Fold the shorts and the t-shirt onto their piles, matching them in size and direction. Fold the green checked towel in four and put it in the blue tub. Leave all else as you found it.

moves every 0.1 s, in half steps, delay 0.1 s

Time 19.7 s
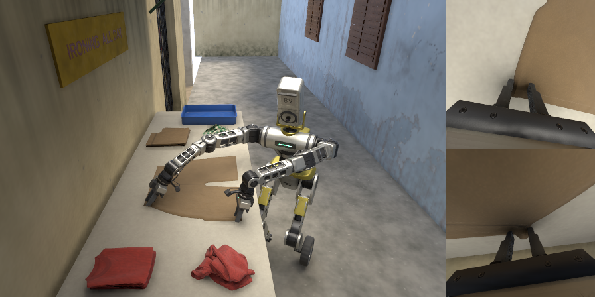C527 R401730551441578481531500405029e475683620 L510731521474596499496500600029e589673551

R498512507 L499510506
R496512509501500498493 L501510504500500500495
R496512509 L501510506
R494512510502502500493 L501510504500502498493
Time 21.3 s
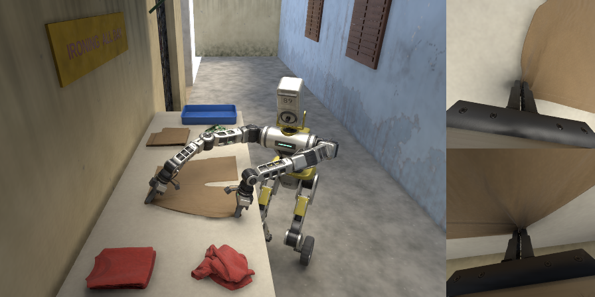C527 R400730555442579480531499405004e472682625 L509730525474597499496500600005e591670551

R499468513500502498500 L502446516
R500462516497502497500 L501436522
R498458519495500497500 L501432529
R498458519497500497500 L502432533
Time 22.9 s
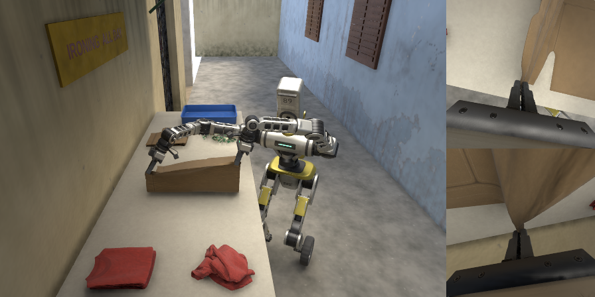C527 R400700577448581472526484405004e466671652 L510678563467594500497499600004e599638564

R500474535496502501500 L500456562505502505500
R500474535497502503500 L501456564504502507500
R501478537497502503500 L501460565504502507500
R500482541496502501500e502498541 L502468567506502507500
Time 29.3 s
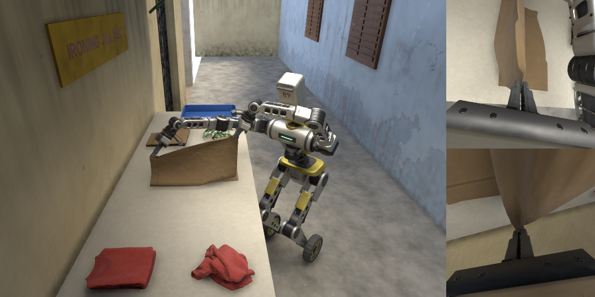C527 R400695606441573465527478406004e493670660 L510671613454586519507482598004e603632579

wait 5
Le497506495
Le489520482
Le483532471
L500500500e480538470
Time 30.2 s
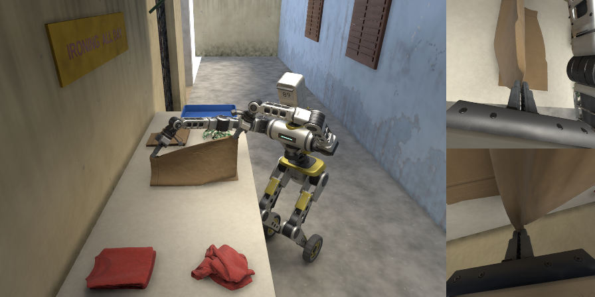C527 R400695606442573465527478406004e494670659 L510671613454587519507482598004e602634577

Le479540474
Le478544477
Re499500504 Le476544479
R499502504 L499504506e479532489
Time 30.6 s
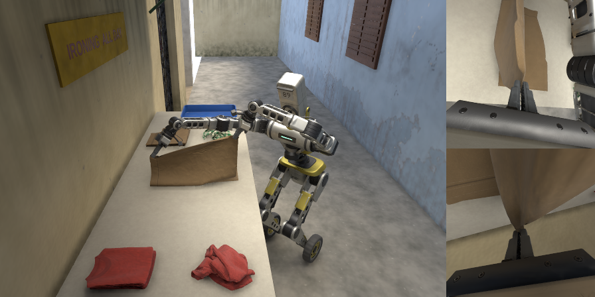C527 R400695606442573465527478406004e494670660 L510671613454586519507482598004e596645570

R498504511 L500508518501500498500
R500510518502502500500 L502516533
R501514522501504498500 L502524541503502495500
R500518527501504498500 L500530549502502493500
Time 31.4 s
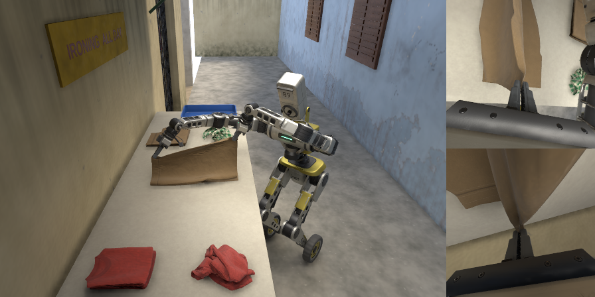C527 R400702616442576470523480405004e487671678 L510683631461589523506478597004e588649576

R499526529501504498500 L502544551504502493500
R501526529501504496500 L502546549505502495500
R500526527503504495500 L502546549505502495500
R500526527503504497500 L501546547505502495500
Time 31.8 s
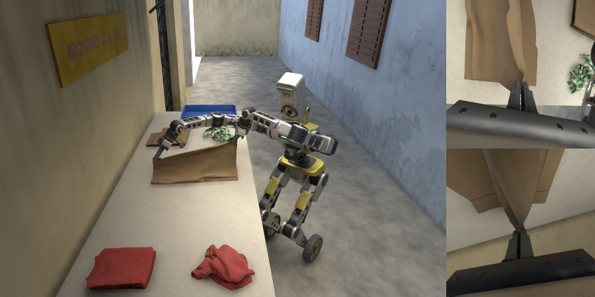C527 R400707622443577473520481404004e486673683 L510692641464590526506475597004e584651579

R500528527503504497500 L500550543503500495500
R500530525501504496500 L502552541503500495500
R499532523501504496500 L502554541505502495500
R499532521503504497500 L501556537505502495500
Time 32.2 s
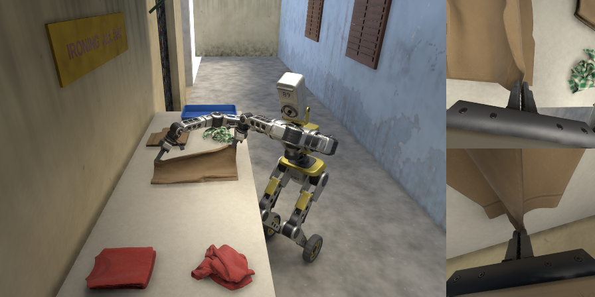C527 R400714628444580476516482403003e485675688 L510705652469590529506471596004e578657584

R500534518503502497500 L502556533503502495500
R500534516501502498500 L503558530503502495500e480538511
R499534515501502498500 L503560528503500495500
R499532513503502497500 L502558524503500495500
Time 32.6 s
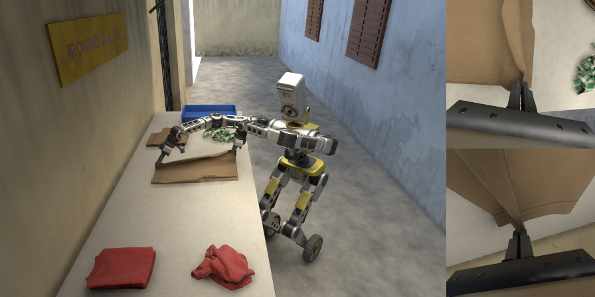C527 R400722632446581479514484402003e485678691 L511718659472591531505469595004e573664587

R499528513 L501552520503502497500
R500524508 L501542514503502497500
R499520504501500498500 L502532510
R499510502 L501518504
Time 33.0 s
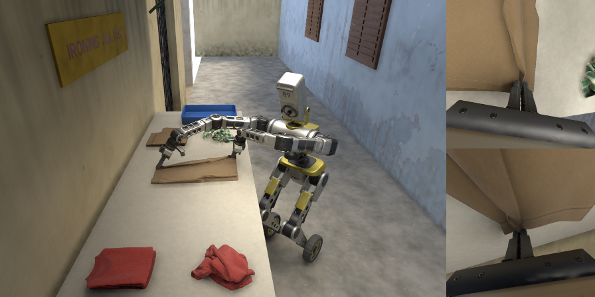C527 R400727634447583481513485402003e484680691 L511728662474591533506467594004e571669589

R500504500 L500508500
hold
hold
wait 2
R499500504498500500507 L499498506504500501510
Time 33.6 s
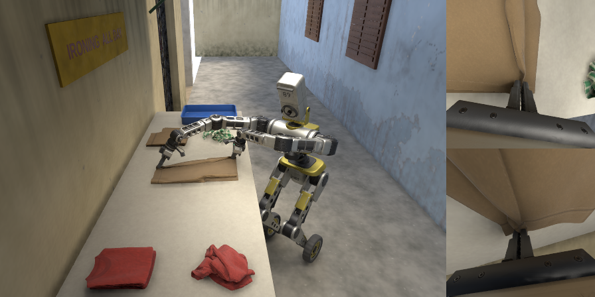C527 R400728634447583481513486402003e484680691 L511729662474591533506467594004e571670589

R498500511494498501527 L499498513509502504526
R496500519492496500500 L501496520514504507500
R498500527492494500507 L500494525516506508507
R498498535492494500500 L499492529517506510500
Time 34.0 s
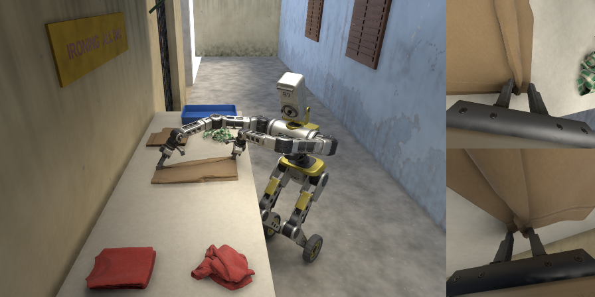C527 R400728638448581475516481403037e485681697 L511727666471586542510459591037e571672587

R500494541494496499505 L497490530515506513506
R503482536499500496500 L495478522511504510500
R505470528503502495500 L494468510508502506500
R507462519503502497500 L492462500503500503500
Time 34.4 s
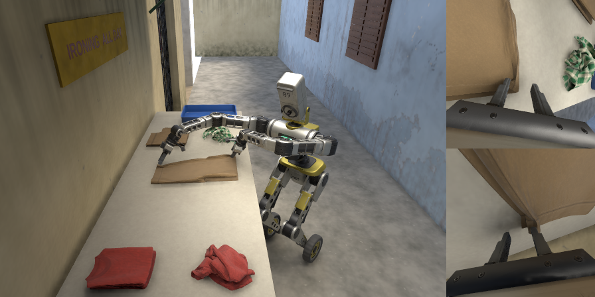C527 R400724646450582473517479404042e485680704 L510723671466580550516452586043e572673586

R509460512505502497500 L488462495
R512458505505502495500 L488464495498500500500
R511462502503502497506 L488468495498500500505
R509472502501502498500 L491474496498500499500
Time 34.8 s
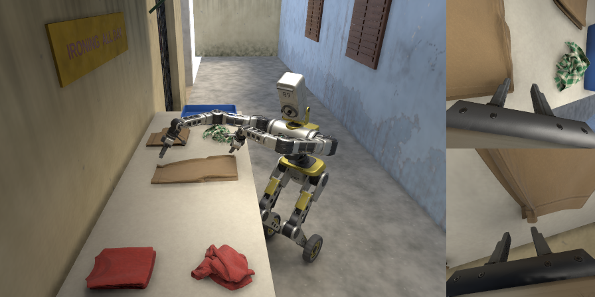C527 R403715648451584476515481403049e486676705 L507715670466580550516453587047e572670587

R504482501501502498500 L493482496
R502490500 L497492497
hold
hold
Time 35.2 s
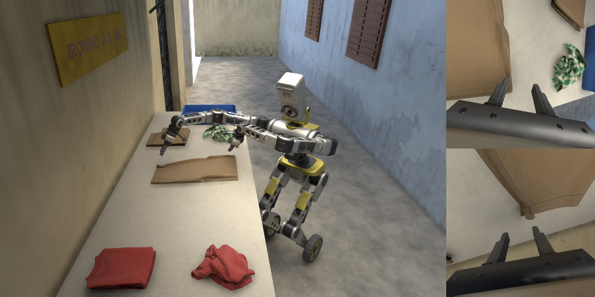C527 R403712648452585477514482403048e486675704 L506713669466580549516453587048e572669587

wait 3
R509500502500504498500 L498500492499504502500
R517500502499510494500 L496498483495510503500
R528498504496518491500 L495498470493514504500
R536500504495522487500 L493498463491520506500
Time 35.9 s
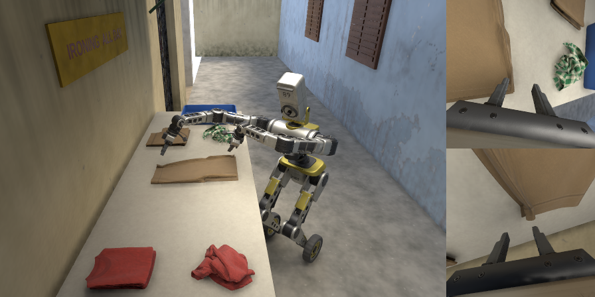C527 R406712648453586479508480402048e486675706 L506712666467581549521456587048e572670586

R541500507494524485500 L492498457489524507500
R545498508494528483500 L491498453487526507500
R547498507492530483500 L491498453485526508500
R547498505492528483500 L491498453487526507500
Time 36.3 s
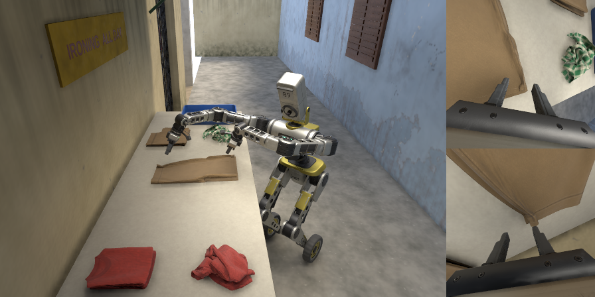C527 R415712649460590483486476404048e487674710 L504712656471584547539465585048e573672583

R547498507494528483500 L488498451487526507500
R548498505494528483500 L488500451487526507500
R547498505492528483500 L490498451485528508500
R547498507492528483500 L490498451485528508500
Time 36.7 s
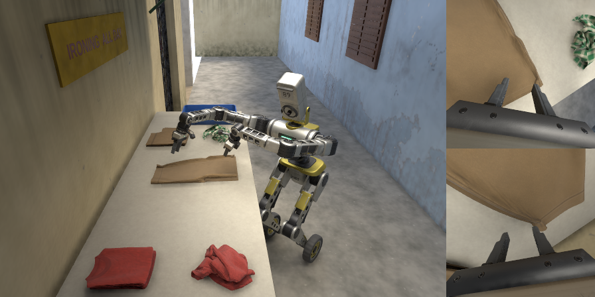C527 R425712651467593486465474410048e488674713 L502712647475586544555475580048e574673582

R547498507494528483500 L491498453487526507500
R547498505493528481500 L491498453487526507500
R547498505491530481500 L490498451487526507500
R547498507492530483500e506496517 L488498451487526507500
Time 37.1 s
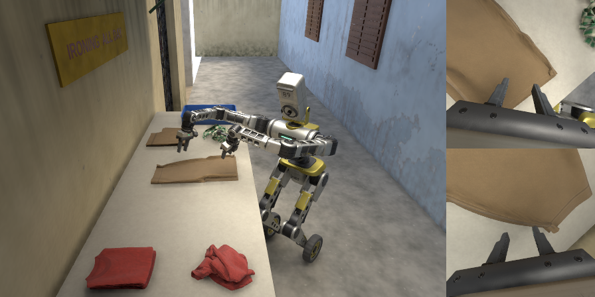C527 R436711652477597487441476423048e489675717 L499711635479590540573487567048e574673581

R547498507494528483500 L488498451486528510500
R547498507494528483500 L491498453486528510500
R547500507494528483500 L490498451487526507500
R547498505492528483500 L490498451487526507500
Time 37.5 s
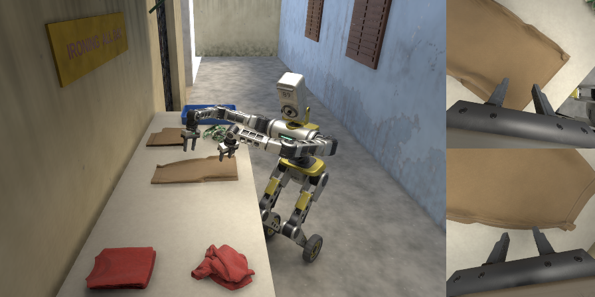C527 R447711654487598486422481440048e491675722 L497711624481592534586498551048e574673581

R547498507492528483500 L489498453485526508500
R547498507494528483500 L489498453485526508500
R543498506494526483500 L492498457487524507500
R536498506494524485504 L492500459489522507504
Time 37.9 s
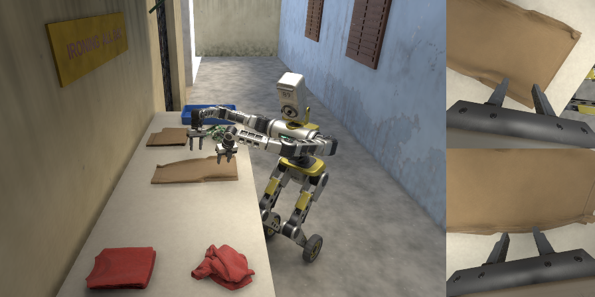C527 R457710655495598482410488459048e493677726 L495710614482594528594508532048e574672582

R530500503495518489500 L494500468493518504500
R521500501496512493500 L495500479495512503500
R511500502
R504500501500502498500 L499500496
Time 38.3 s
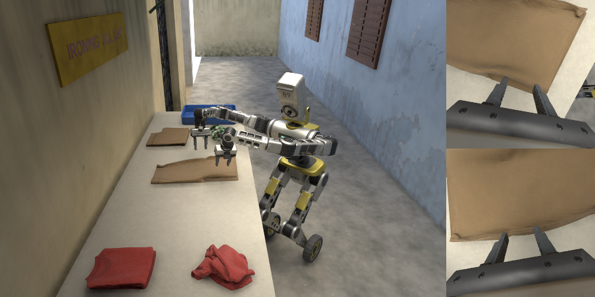C527 R463710656500598479404494471052e494678729 L494710607482595526597513520052e573672583

R500500500
hold
hold
hold
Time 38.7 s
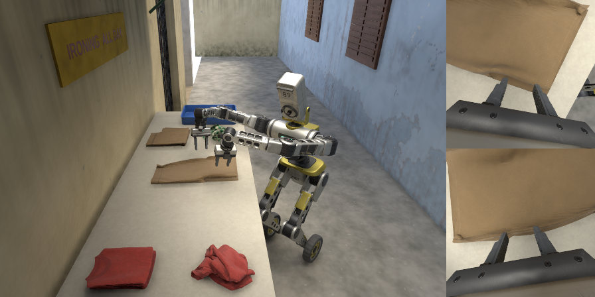C527 R463710656501598479404495471052e494678729 L494710607482595525597513521052e573672583

hold
R499500496 L501500498 B500500499
B500500497
R501500498500498500500 L501500498 B501500495
R501500498 L503500497 B501500494
R502500493500498500500 L505500495500498500500 B501500493
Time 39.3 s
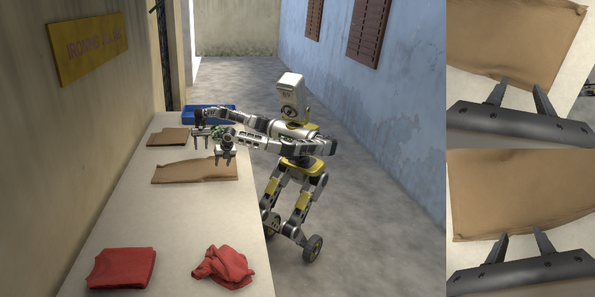C527 R463710657501598479404495472052e495678730 L493710608483595526597513519052e573672582

R503500489500498500500 L506500492500496500500 B501500492
R503500487500498500500 L506500492 B501500491
R503500485500496500500 L507500488500498500500 B501500489
R503500485500496500500 L509500487500496500500 B502500487
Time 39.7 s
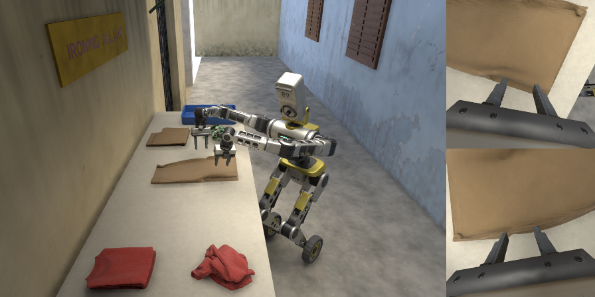C527 R463710658501598479404495472052e495677731 L493710609483595526597513519052e572672580

R502500483500496500500 L511500487500496500500 B502500486
R503500479500496500500 L512500483500496500500 B502500486
R504500474500494500500 L514500482500494500500 B502500485
R504500472500494500500 L514500480500494500500 B502500483
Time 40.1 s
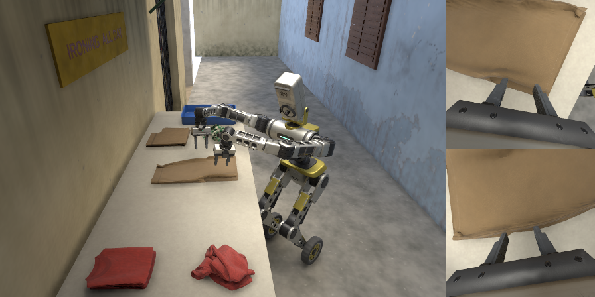C527 R463710659500598479404495473052e496676732 L493710610483595526597513518052e570672576

R504500472500494500500 L513500478500494500500 B502500482
R506500472500494500500 L515500478500494500500 B502500481
R505500468500494500500 L517500475500492500500 B502500480
R504500466500492500500e490486476 L516500473500492500500 B503500479
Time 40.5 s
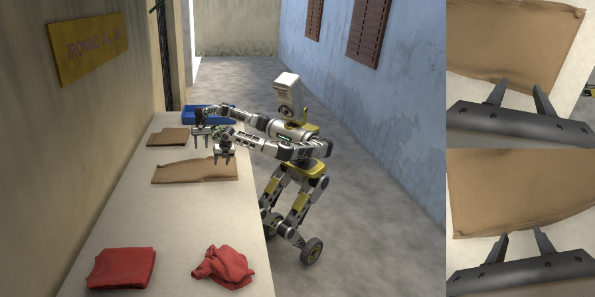C527 R463710661500598480403495474052e497674733 L492710611483595526598513518052e568672571

R506500466498492500500e490486476 L518500473500492498500 B503500479
R506500464498492500500e490490478 L520500471500492498500 B503500478
R505500462500492500500 L520498471500492500500 B502500478
R505500460500492500500 L519500469500492500500 B503500477
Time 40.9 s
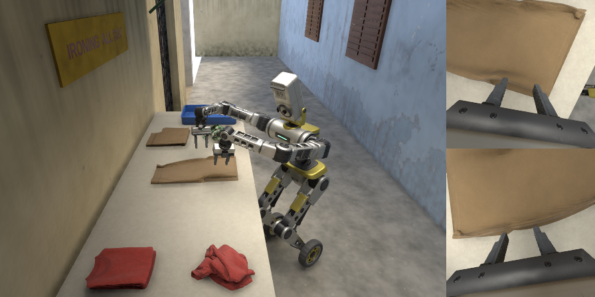C527 R463710661500598479403495475052e498672734 L492710611483595526598513517052e565671566

R505500460500492500500 L521500468500492500500 B503500477
R505500460500490500500 L521500468500492500500 B503500476
R506498457500490500500 L521500468500490500500 B503500476
R506500457500490500500 L521500468500490500500 B503500476
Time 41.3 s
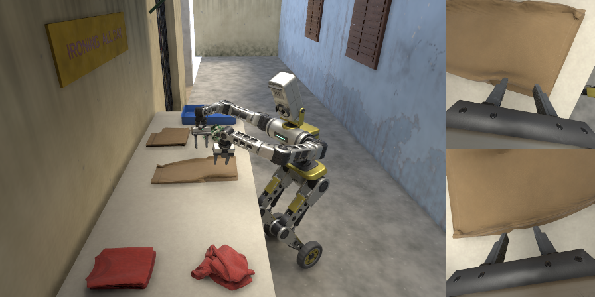C527 R463710662500598479403495475052e499671734 L492710612483595526598513516052e563672563

R506502457500490500500 L521500466500490500500 B503500476
R506500457500492500500 L523500466500490500500 B503500476
R504498456500492500500 L523500466500492500500 B503499476
R506500455500490500500 L521500466500492500500 B503499476
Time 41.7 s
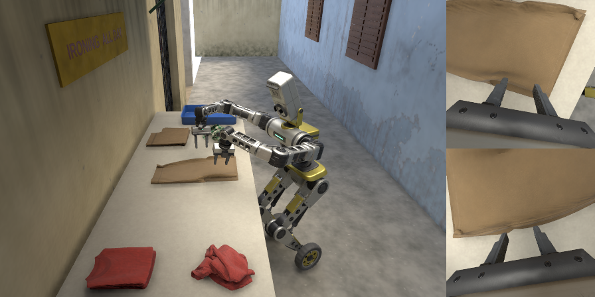C527 R463710662500598480403495475052e501669733 L492710612483595526598513516052e559672557

R506500457498490500500 L521500466500490498500 B503500476
R506500455498490500500 L523500466500490498500 B503500476
R506500455500490500500 L523500466500490500500 B503500477
R504500458500492500500e490488465 L521500466500492500500 B502500478
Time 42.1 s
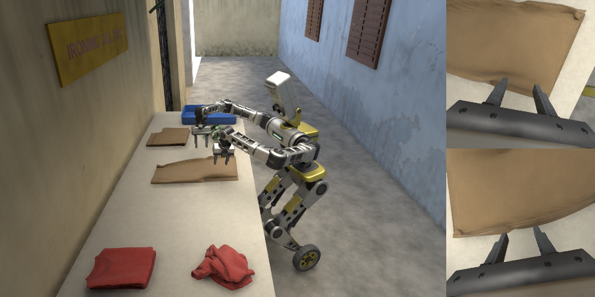C527 R463710662500598479403495475052e502668733 L492710612483595526598513516052e555672553

R504500458500492500500 L521500466500492500500 B502500479
R505498460500490500500 L521500468500490500500 B503500479
R505502460500490500500 L519500469500490500500 B503500479
R505500462500492500500 L518500471500492500500 B502500480
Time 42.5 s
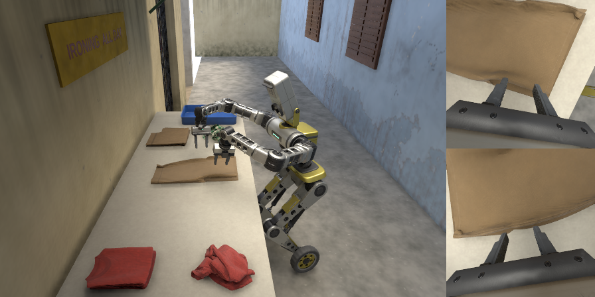C527 R463710661500598479403495475052e503667731 L492710611483595526598513517052e553673549

R506498464500492500500 L518500473500492500500 B502500482
R504500464500492500500 L518500473500492500500 B502500483
R504502464500494500500 L516500472500494498500e524496480 B502500483
R505500468498494500500 L515500476500494498500e522494482 B502500484
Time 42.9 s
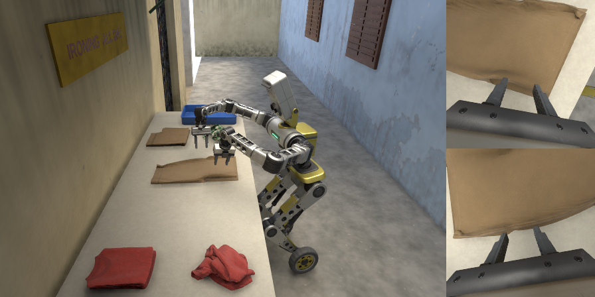C527 R463710661500598480403495474052e505666730 L492710611483595526598513517052e551673547

R503500470498494500500 L515500478500494500500 B502500486
R502500473500494500500 L513500478500494500500 B502500487
R502500473500494502500 L513500478500494500500 B502500488
R503500477500494502500 L512500481500494500500 B501500489
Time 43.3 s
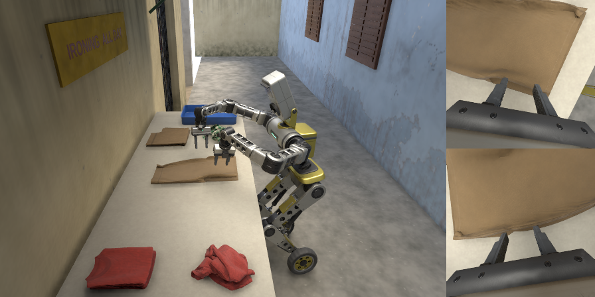C527 R463710660500598479404495474052e505667729 L492710610483595526598513518052e551672545

R503500477500494500500 L510500483500496500500 B501500491
R502500481 L509500486500496500500 B501500492
R502500483500496500500 L507500486500496500500 B501500493
R501500485 L507500488500496500500 B501500495
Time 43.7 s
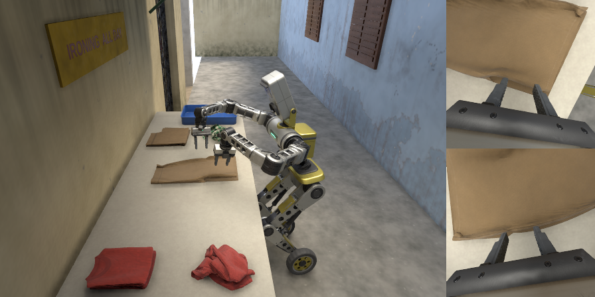C527 R463710659500598479404494473052e506666727 L493710609482595526597513519052e550673543

R501500487500498500500 L506500490 B500500496
R500500490500498500500 L504500491
R500498492 L503500495500498500500
R500500492500498500500 L503500495
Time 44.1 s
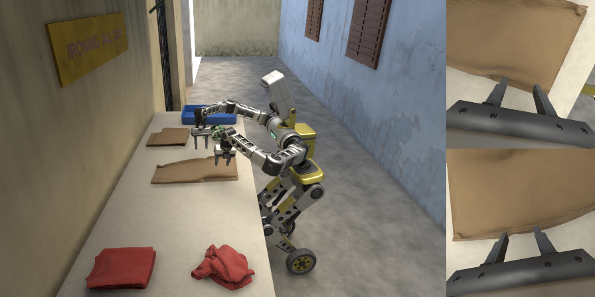C527 R463710658500598479404494472052e506666726 L493710608482595526597513519052e551673543

hold
hold
L500500500
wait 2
R500500500500502500500 L490500500
R500500498500504500500 L475500500500502498500
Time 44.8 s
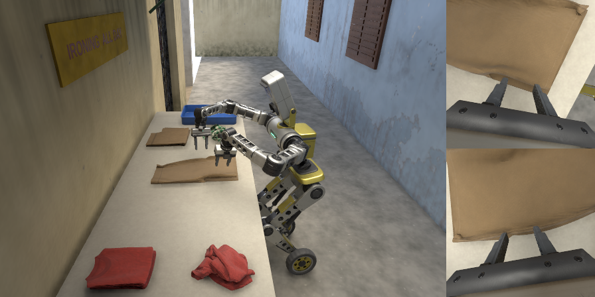C527 R463710657501598479404494472052e506666725 L493710608482595525597513520052e551673543

R500502498500506498500 L463502499499506496500
R501502498500508498500 L452504499497508497500
R501504498501512498500 L442506500497508495500
R501508498501514498500 L438506500497508495500
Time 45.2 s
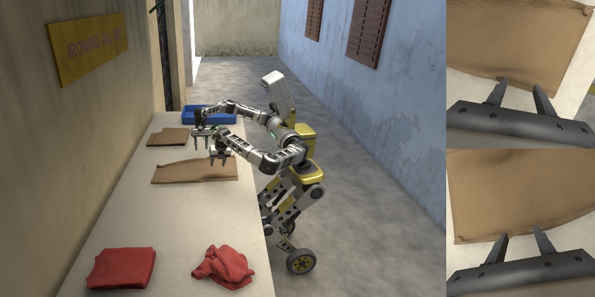C527 R463710656500598479403495477052e506666725 L484710607486596525598511515052e544673549

R500512498499514496500 L438510499497508495500
R500514498499516496500 L438514499497510495500
R501520498501518496500 L440522500496512491500
R501530498501520496500 L445530501494514491500
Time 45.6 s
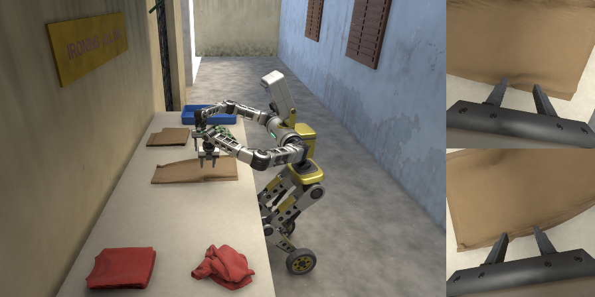C527 R463713656501598479401498489052e505667725 L470713607493597523600505508052e534674561

R500546500499518496500 L463544501495512495500
R500556500500512498500 L484556500497506497500
R501558498 L494556499500502498500
R500552500 L498552500
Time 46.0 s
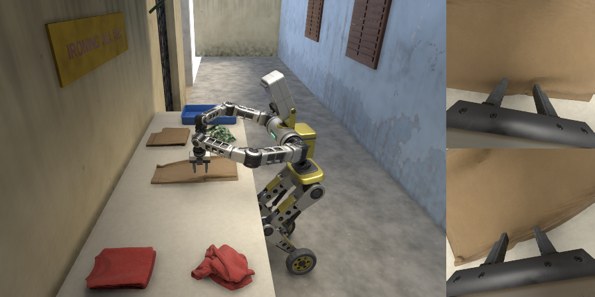C527 R463724655500598479400500500052e504672726 L464724607500598521600500500052e529679567

R500542502 L498542500
R500530500 L500530500
R500514500 L500516500
R500508500
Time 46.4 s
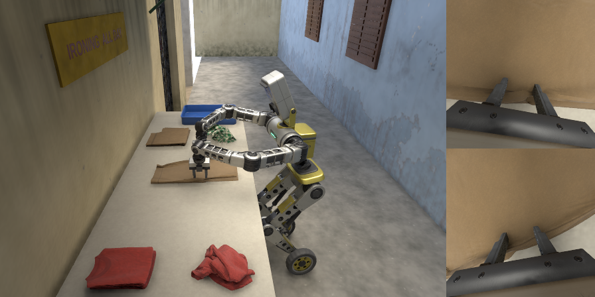C527 R463731655500598479400500500052e504675726 L463731608499598521600501500052e529682566

hold
hold
R500508500500500498491 L500508498500500500492
hold
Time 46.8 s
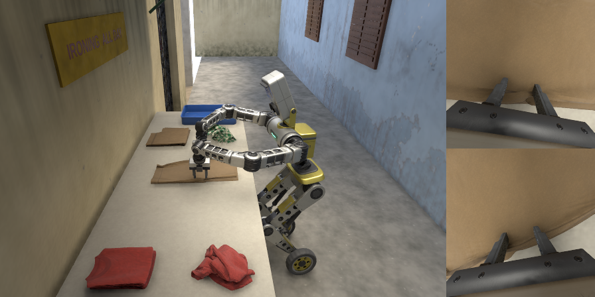C527 R464731656500598479400500500050e504675727 L463731608499598521600501500050e529682566

hold
hold
R500508500502500500494 L500508498498500499492
hold
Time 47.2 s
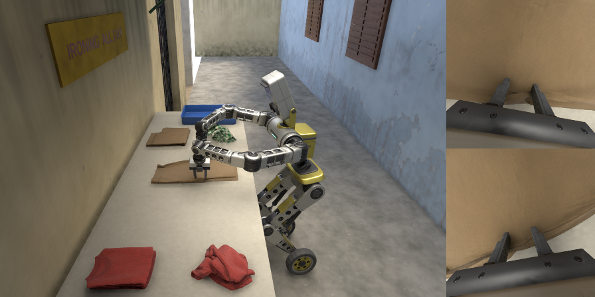C527 R464731655500598479400500500039e504675727 L464731608499598521600501500038e529682566

L500508500500500500500
R500508500500500498492 L500508500500500500493
hold
hold
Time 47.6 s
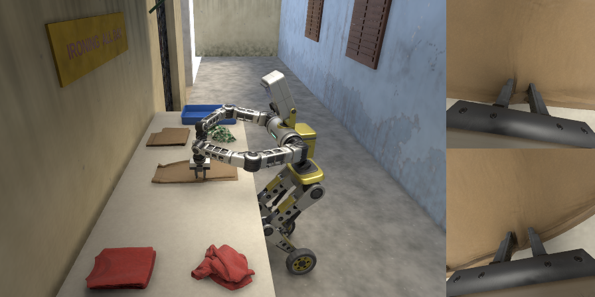C527 R464731655500598479400500500031e504675727 L464731608499598521600501500032e529682566

R500508500502500500493 L500508498500500500492
hold
hold
R500508500500500498492 L498508500500500498493
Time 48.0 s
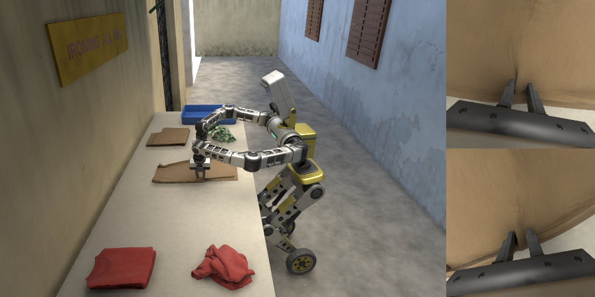C527 R464731655500598479400500500025e504675726 L464731608499598521600501500025e529682566

hold
hold
R500508500502498500493 L500506500500500500492
hold
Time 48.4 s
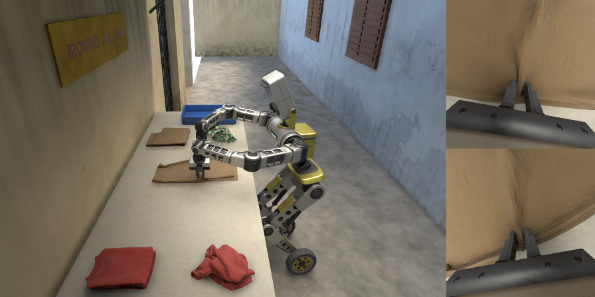C527 R464731655500598479400500500012e504675726 L464731608499598521600501500012e529682567

R500508500500500498500
R500508500500500498494 L500508500500500500494
R500508502500500498494 L500508500500500500494
R500508502502500500495
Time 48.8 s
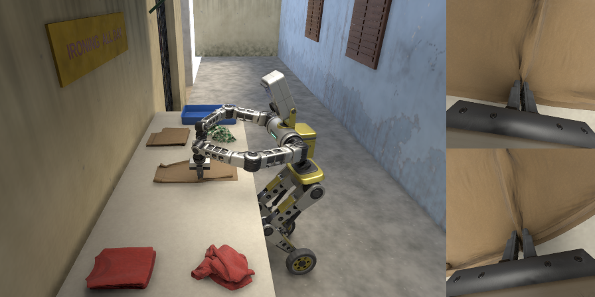C527 R463731655500598479400500500010e504675726 L464731608499598521600501500005e529682566

R500508500502500500495
R500508500501500498495
R500508502500500498500 L500508498500500498490
hold
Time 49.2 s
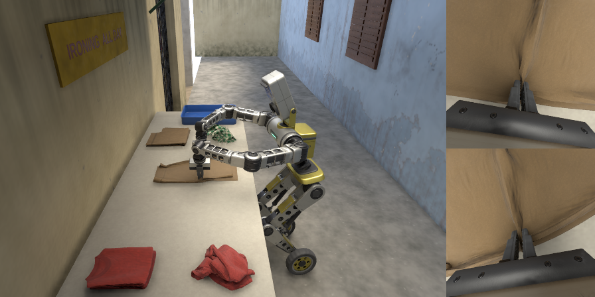C527 R463731655500598479400500500009e504675726 L463731608499598521600501500004e529682566

hold
hold
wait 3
R500508500502500500510 L500508500500500500512
R500508500502500500507
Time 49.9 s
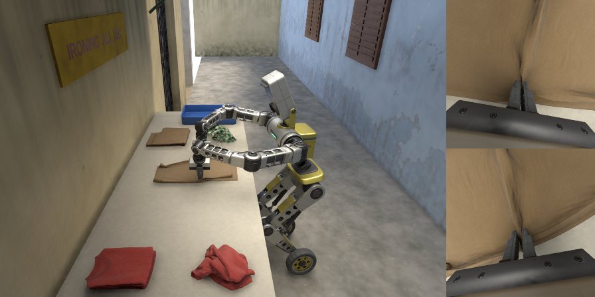C527 R463731655500598479400500500018e504675726 L463731608499598521600501500016e529682566

hold
hold
R500508502500500498509 L501508498500500498510
hold
